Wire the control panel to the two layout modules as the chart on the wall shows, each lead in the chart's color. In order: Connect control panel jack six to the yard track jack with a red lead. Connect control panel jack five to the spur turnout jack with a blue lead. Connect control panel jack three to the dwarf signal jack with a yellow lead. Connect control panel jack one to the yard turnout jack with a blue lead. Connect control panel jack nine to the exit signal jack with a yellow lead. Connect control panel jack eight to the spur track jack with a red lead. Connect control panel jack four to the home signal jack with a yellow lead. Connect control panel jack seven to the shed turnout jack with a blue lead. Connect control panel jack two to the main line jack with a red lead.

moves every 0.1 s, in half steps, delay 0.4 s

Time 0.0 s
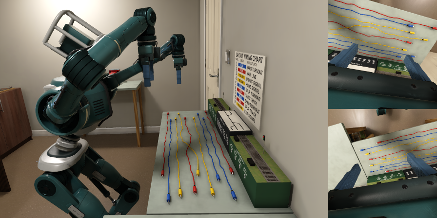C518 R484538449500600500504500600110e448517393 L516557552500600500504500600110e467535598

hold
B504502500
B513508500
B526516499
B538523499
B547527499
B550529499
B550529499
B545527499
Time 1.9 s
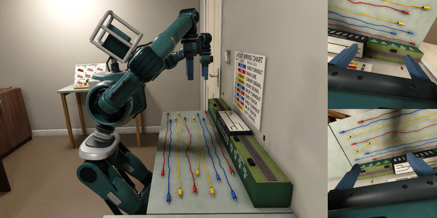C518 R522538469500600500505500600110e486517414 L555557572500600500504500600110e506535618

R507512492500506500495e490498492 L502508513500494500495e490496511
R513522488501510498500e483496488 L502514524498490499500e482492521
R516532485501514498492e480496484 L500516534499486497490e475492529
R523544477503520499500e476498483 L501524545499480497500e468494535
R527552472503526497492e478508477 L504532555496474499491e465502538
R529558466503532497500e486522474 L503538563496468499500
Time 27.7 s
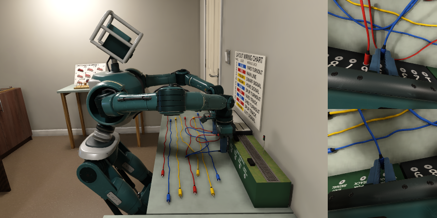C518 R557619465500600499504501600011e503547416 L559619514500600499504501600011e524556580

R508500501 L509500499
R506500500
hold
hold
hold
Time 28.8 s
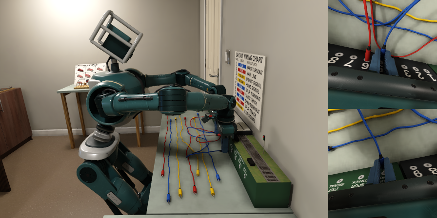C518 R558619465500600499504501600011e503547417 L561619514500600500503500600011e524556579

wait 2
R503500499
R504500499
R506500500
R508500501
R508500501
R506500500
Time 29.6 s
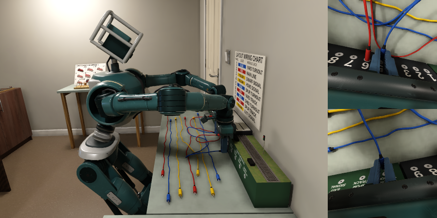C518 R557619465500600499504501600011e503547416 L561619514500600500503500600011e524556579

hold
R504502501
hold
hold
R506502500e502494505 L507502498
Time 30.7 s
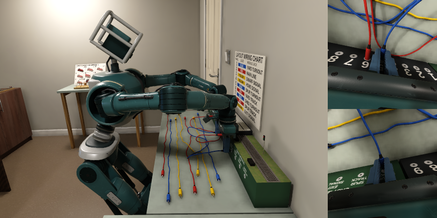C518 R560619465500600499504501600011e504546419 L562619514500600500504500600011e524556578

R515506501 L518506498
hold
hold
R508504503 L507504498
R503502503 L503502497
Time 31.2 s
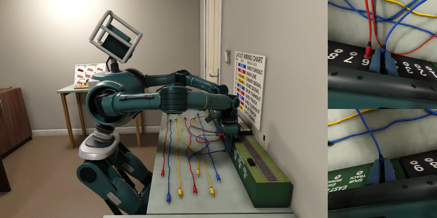C518 R561619465499600499504501600011e505547420 L564619514499600500504500600011e524557577

R501502503 L501502498
R499502504 L499502497
hold
R499500504
hold
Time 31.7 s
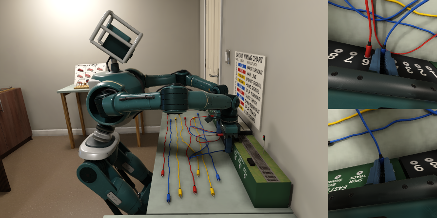C518 R561619465499600499504501600011e505547419 L564619514500600500504500600011e524557577

hold
R499500504502500501515 L498502499500500500514
R499500504502500501509 L498502499500500500509
hold
hold
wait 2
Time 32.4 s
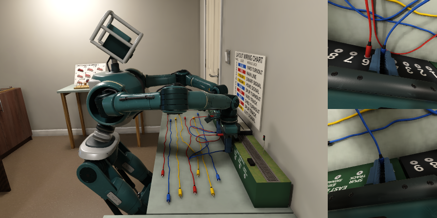C518 R561619465500600499504501600019e505547419 L564619514500600500504500600019e524556578

R499492497 L500492500
R497480497 L497482501
R493464495 L493464508
R487452489 L489450519
R475440476 L481438536
R466438464500502500500 L471434549
R466450460498512499500 L470446559500488500500
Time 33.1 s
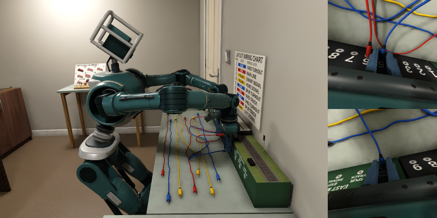C518 R561616465500600500504500600020e504545418 L563617514500600500504500600020e524554579

R469464461496522499500 L476462566503476499500
R475474459497532497500e464482470 L480474567503468497500e479474563
R476480455497536497500 L482478568503464497500
R475482453495538496500 L482482572505462498500
R477484453494536498505 L483488575505464498505
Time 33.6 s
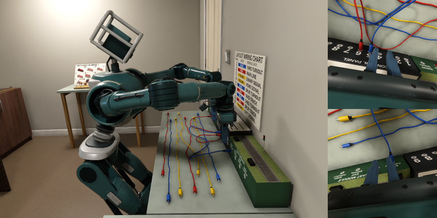C518 R553602457501600499510501599020e495539409 L557602526501600500498500600020e520546594

R479486448496536499500 L485492577503464497500
R477490445497538497500 L484494579503462497500
R479496446495538496500 L483498577505462498500
R483500447495536496500 L483502577505462498500
R482502449495536496500 L484504579504462495500
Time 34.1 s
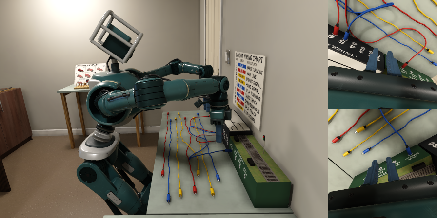C518 R547597445503600495542504591025e485537401 L552597546504600504465498594025e513542611

R480506450495538496500e468504482 L485504577504464495500e458500551
R480510455497538497500 L487506570503464497500e463500542
R483514458497536497500 L489510564505462498500e467504537
R486516461494536498500 L491516560505462498500
R488518464494538498504 L491518554503464497504
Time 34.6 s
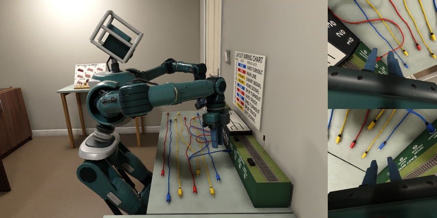C518 R542596430504599490571504570025e475539395 L548597567506599509435497576025e503543626

R489520471495538496500 L492520546504464495500
R491524473495536496500 L490522539506464496500
R491526478497536497497 L490524533505464498497
R492526480497538497500 L492524529503462497500
R493526483495538496500 L493526525504462495500
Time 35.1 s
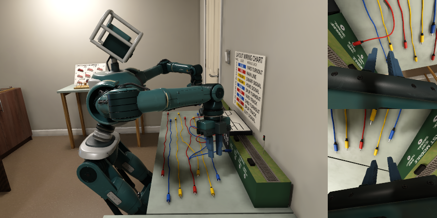C518 R538600420502599485591504541029e470542391 L545600583505599514413497549029e495545635

R495528485495534496500 L494528521504464495500
R494540487497528497500 L495540519503472497500
R493552489499518497500 L494552517503482499500
R495560492498508499500e499528496 L495560515
R496558494 L496562511500498500500e496514505
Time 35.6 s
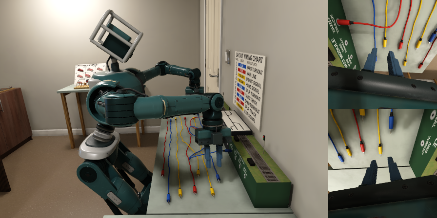C518 R535607414500598480600502508026e469544390 L543607591503598519401500516026e492548638

R498550495500500500500 L497556508
R501540498 L501542504
R500530500 L499530502
R500518500 L500516500
R500508500 L500506500
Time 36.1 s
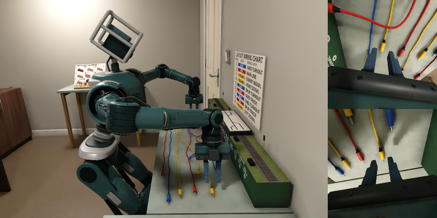C518 R534621412498598479600501496026e470550390 L541622595501598521400500504026e491553638

hold
R500500500
hold
hold
hold
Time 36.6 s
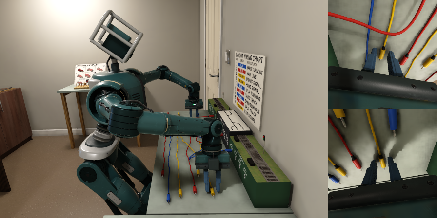C518 R534627412499598479600500496026e471551390 L541627596501598521400500504026e492555638

R499504496500500500492 L501504504500500500492
R499508491500500500474 L500506506500500500474
L500506506
R499502497
hold
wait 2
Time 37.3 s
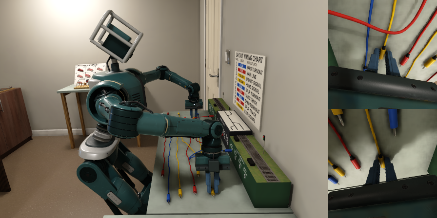C518 R534628410499598479600500496011e471551390 L541628597501598521400500504011e491555639

hold
hold
R498502499
hold
hold
R498502499500502500514
R500502500500502500507
R500500500500500500500
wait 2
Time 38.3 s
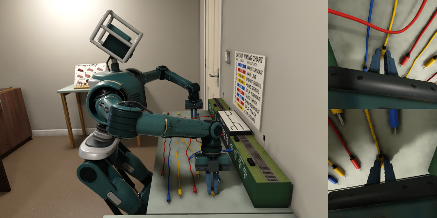C518 R534628410499598479600500496011e470551390 L541628597501598521400500504011e491555639

R503500503
R502500505
hold
hold
R500500500500500500483
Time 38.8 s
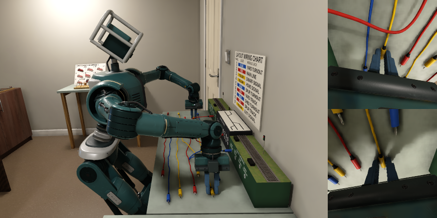C518 R533628410499598479600500496017e470551390 L541628597501598521400500504011e491555639

hold
hold
hold
hold
hold
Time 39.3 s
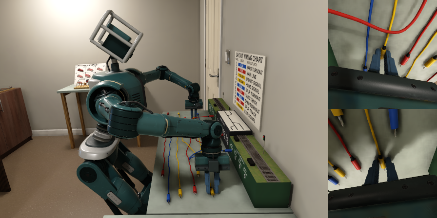C518 R534628411499598479600500496011e471551390 L541628597501598521400500504011e491555639

R499494502 L500494500
R497486503 L500486500
R493474508 L496472499
R487464512 L491462497
R482452519 L482450496
R478440526 L474442495
R467432533 L463432491
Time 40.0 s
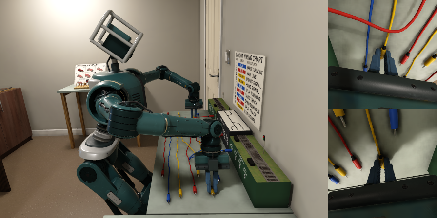C518 R533626411499598479600500496011e470551389 L541626597501598521400500504011e491554639

R457426537 L453426489
R451424540 L446422491
R449422541e482480498 L444422495e470476512
R446420542e485476501 L443422494
R446418542 L444420490
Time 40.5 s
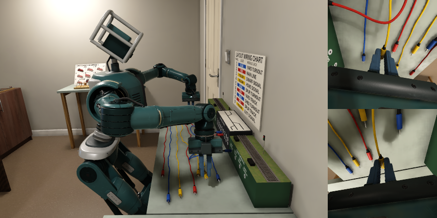C518 R527611418499598479600500496011e464548388 L534611595502598521400501504011e485550642

R450420544501498503500 L448420490500502500500
R455422548502492501500 L452420491500506500500
R464426557503482499500 L460422488498518499500
R474430567503474497500 L471426485496528499500
R484436579505470498500e530442528 L485434484494532498500e493472495
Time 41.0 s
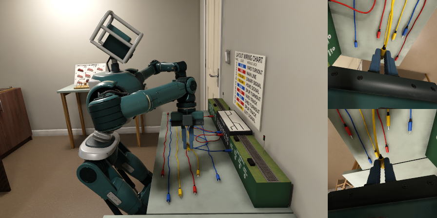C518 R513589429500598479600499496011e460543388 L519589593502598521400501505011e478545645

R495442590505468498500e539434538 L493440483494530498500
R507450592505468498500e545436546 L501448481497528497500
R516456591505470498500 L507454481497528497500
R522462593506472496500 L513460481497528497500
R525468596506472496500 L521468482495528496500e505482491
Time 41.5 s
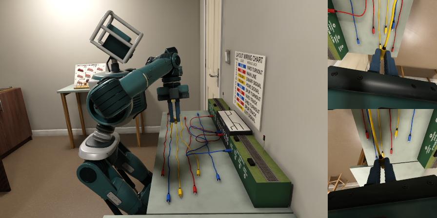C518 R505571447506598482599497516011e467530394 L511570589508598517403504525011e476538644

R532476599503472497500 L528478482495528496500e503480492
R538482601503472497500 L534488483495528496500e505486491
R545492599506472496500 L539500480497528497500
R548502596506472496500e551486570 L544508478497526497500
R554516592506472496500e549494569 L547514477495526496500
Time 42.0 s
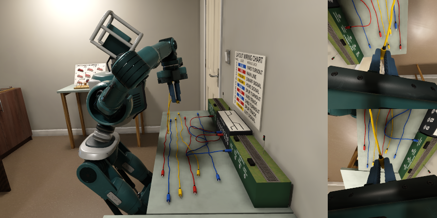C518 R510560471513598488590493542011e480516410 L514559584515598510413508549011e478533642

R557528589504472495500 L551522478495528496500
R557536584504472495500 L551532478495530496500
R555540582506470494500 L549540475495530496500
R553550577506468494500 L547550477496530494500
R551560572506466494500 L547558477496534494500
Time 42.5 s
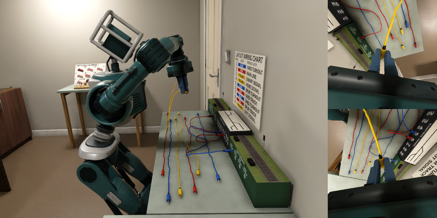C518 R522560497518598495576489564011e495513429 L526560579519598502429512569011e483533639

R547568559505464493500e536538536 L542568479494536494500
R542572547505462493500e530540524 L537574481493536495500
R533570538506462494500 L530574483495536496500
R528570529506464494500 L525570484496538494500
R523568519505464493500 L519568483494538494500
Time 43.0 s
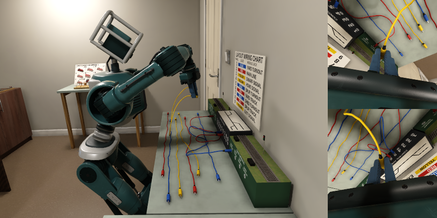C518 R536573518522597505554483582011e506522443 L539573572522597492453518587011e488540638

R516568514504464495500 L514566486493536495500
R513568511506466496500 L513564488495534496500
R513568511506470496500 L516564486495530496500
R517570511503482497500 L515570488497518497500
R521572512 L514574490
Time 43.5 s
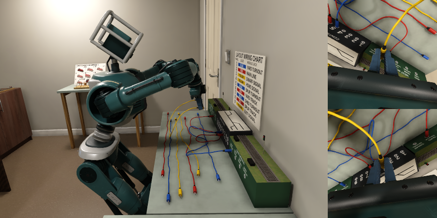C518 R544592527523596518522477595011e512534444 L546592568522595479486524596011e490549639

R526568510 L523570489
R531558507500500500500 L534558489
R537544503 L538542490e527508478
R540528500 L536526494
R537514498 L531510496
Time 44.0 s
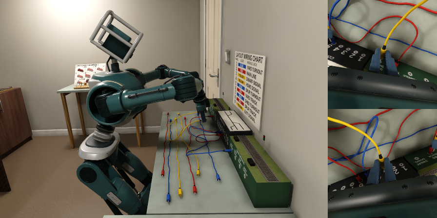C518 R548611530522595524504474597011e516546446 L550611564519594473504527596011e493556637

R530506500 L526502499
R522500499 L520498499
R513500498 L513500500
R506500500
hold
